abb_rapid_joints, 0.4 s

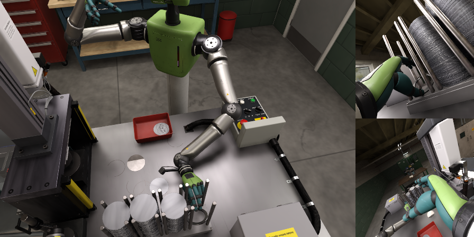R joints 88 47 -17 126 -95 81 -77, 371 -116 1489, 16 93 -34, 97 -9 21, 96, tips 15 -12 123, 21 106 124, 4 106 125, -13 107 122, -28 104 102. L joints 61 39 -89 67 -32 -81 121, 737 440 979, 67 61 -42, -27 -33 -90, 77, tips 14 -5 126, 24 -97 125, 6 -97 125, -9 -38 63, -22 -40 57. Camera 1029 515 1899, -57 -28 -77, -44 90 -1
T_ROB_R: MoveAbsJ [88.3,47.4,-17.4,126.0,-95.3,81.2,-76.7], vmax, fine, tool0;
T_ROB_R: g_MoveTo 96.0;
T_ROB_R: Set_thumb [14.9,-12.0,123.1];
T_ROB_R: Set_index [21.1,105.6,124.2];
T_ROB_R: Set_middle [3.9,106.3,125.3];
T_ROB_R: Set_ring [-12.6,106.7,121.6];
T_ROB_R: Set_little [-28.2,104.3,102.2];
T_ROB_L: MoveAbsJ [61.5,39.5,-88.9,66.7,-31.8,-81.0,120.7], vmax, fine, tool0;
T_ROB_L: g_MoveTo 76.9;
T_ROB_L: Set_thumb [14.1,-5.1,125.8];
T_ROB_L: Set_index [23.6,-97.0,125.3];
T_ROB_L: Set_middle [6.5,-97.1,125.4];
T_ROB_L: Set_ring [-9.3,-38.4,63.2];
T_ROB_L: Set_little [-21.9,-39.7,56.8];

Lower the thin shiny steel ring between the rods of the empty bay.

T_ROB_R: MoveAbsJ [88.5,47.2,-17.6,126.0,-95.5,81.2,-76.6], vmax, fine, tool0;
T_ROB_L: MoveAbsJ [61.7,40.2,-88.8,66.8,-31.4,-79.6,120.7], vmax, fine, tool0;
T_ROB_L: g_MoveTo 95.2;
T_ROB_L: Set_thumb [16.3,13.6,121.7];
T_ROB_L: Set_index [23.5,-97.3,125.3];
T_ROB_L: Set_middle [6.4,-97.0,125.6];
T_ROB_L: Set_ring [-10.5,-41.1,68.4];
T_ROB_L: Set_little [-20.9,-38.7,59.8];
